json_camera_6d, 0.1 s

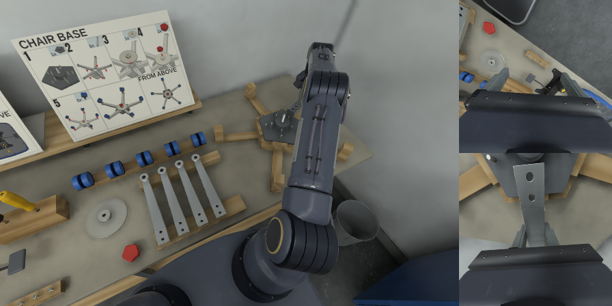R 326 -224 908, 7 52 85, -69 -59 42, 33. L -493 259 336, 0 57 82, -58 67 -46, 110. Base. Camera 1507, 0 -57 -82
{"right": {"position": [0.326, -0.224, 0.908], "rotation": [-0.721, 0.615, -0.320, -0.690, -0.592, 0.418], "gripper": 0.033}, "left": {"position": [-0.493, 0.259, 0.336], "rotation": [0.811, 0.484, -0.329, -0.585, 0.668, -0.460], "gripper": 0.110}, "base": [0.000, 0.000, 0.000]}

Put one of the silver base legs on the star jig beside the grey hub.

{"right": {"position": [0.326, -0.221, 0.912], "rotation": [-0.720, 0.617, -0.318, -0.690, -0.591, 0.417], "gripper": 0.001}, "left": {"position": [-0.493, 0.259, 0.336], "rotation": [0.811, 0.483, -0.329, -0.585, 0.669, -0.459], "gripper": 0.110}, "base": [0.000, 0.000, 0.000]}
